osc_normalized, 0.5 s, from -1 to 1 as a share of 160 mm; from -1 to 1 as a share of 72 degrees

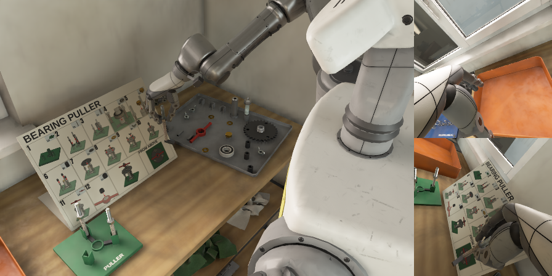R 574 -334 217, 0 -1 -100, 88 48 0, 11, tips 16 35 133, 25 62 135, 6 62 135, -11 47 60. L 596 374 342, 0 0 -100, -99 -11 0, 104, tips 9 10 133, 25 -112 135, 6 -113 135, -11 -113 131. Base. Camera 88 408 854, 33 -70 -63, -91 -42 0

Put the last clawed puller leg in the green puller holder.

[-0.021, 0.556, 0.061, -0.001, 0.000, 0.277, 1.00, 0.000, 0.000, 0.000, 0.000, 0.000, 0.000, 0.000, 0.000, 0.000, 0.000, 0.000, 0.000, 0.000, 0.002, -0.001, 0.000, 0.000, 0.000, -1.00, 0.000, 0.000, 0.000, 0.000, 0.000, 0.000, 0.000, 0.000, 0.000, 0.000, 0.000, 0.000, 0.000, 0.000, 0.000]
